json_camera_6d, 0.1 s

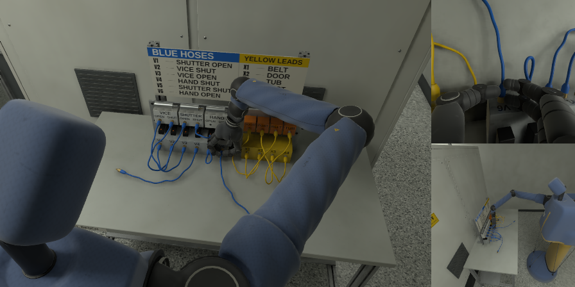R 23 43 1412, -24 68 69, -97 -24 -10, 4, tips 0 -16 160, 15 9 162, -15 12 161. Base. Camera 1073, 0 -71 -71
{"arm": {"position": [0.023, 0.043, 1.412], "rotation": [-0.099, 0.691, -0.716, -0.965, -0.242, -0.100], "gripper": 0.004, "thumb": [0.000, -0.016, 0.160], "index": [0.015, 0.009, 0.162], "middle": [-0.015, 0.012, 0.161]}, "base": [0.000, 0.000, 0.000]}

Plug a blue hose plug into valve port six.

{"arm": {"position": [0.022, 0.044, 1.410], "rotation": [-0.099, 0.696, -0.711, -0.966, -0.239, -0.100], "gripper": 0.000, "thumb": [0.000, 0.005, 0.146], "index": [0.015, -0.009, 0.150], "middle": [-0.015, -0.006, 0.151]}, "base": [0.000, 0.000, 0.000]}
